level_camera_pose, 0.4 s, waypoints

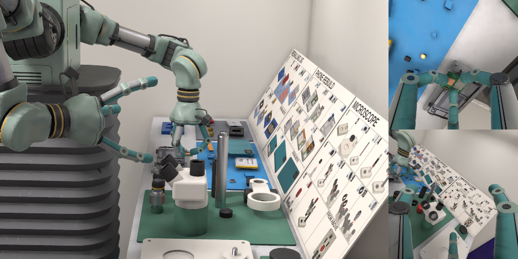R -100 284 1179, 80 7 59, 59 -3 -80, 142, tips 0 -82 147, 71 41 147, -71 41 147. L -8 506 1679, -1 100 -3, -45 -3 -89, 26, tips 0 22 132, 16 -9 132, -19 -11 133. Base. Camera 1313, 1 25 97, 100 -3 0
R475571545580507559559497420142t500500500i500500500m500500500 L498627670499600497455497411026t500500500i500500500m500500500 B500500500

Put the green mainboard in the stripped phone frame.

L487630672497600497452496412011t500497498i499501499m503504497
